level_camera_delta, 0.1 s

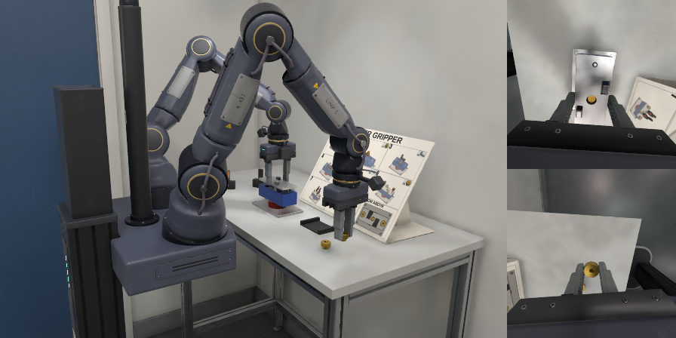R 215 397 961, 0 100 0, -78 0 -63, 24. L 79 378 1362, 0 100 0, 86 0 51, 55. Base. Camera 1326, 0 24 97, 100 0 0

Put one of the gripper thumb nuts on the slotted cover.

R500500500500500500476 L500509500500500500490 B500500500
